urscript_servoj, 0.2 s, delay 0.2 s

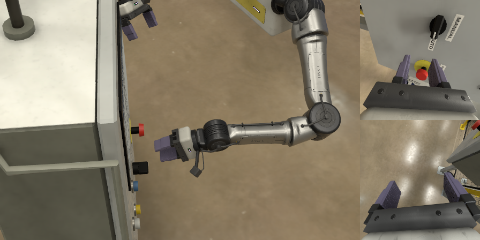R joints 73 27 -54 102 -81 89 -42, 494 -30 1454, -13 57 -81, 92 37 12, 94. L joints 36 55 -37 95 70 -24 -97, 649 349 1315, 85 -43 -30, 27 -13 95, 41. Torso joints 660. Camera 1198 1379 2689, -35 -59 -73, -85 52 -1
servoj([1.2812, 0.4690, -0.9476, 1.7719, -1.4080, 1.5551, -0.7337]) # right
rq_move(0) # right
servoj([0.6203, 0.9635, -0.6383, 1.6506, 1.2227, -0.4122, -1.7016]) # left
rq_move(144) # left
set_torso([0.660])

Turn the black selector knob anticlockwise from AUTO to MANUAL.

servoj([1.2803, 0.4691, -0.9481, 1.7718, -1.4087, 1.5547, -0.7345]) # right
servoj([0.5167, 0.7552, -0.3317, 1.3932, 1.9111, -0.4067, -2.6371]) # left
rq_move(142) # left
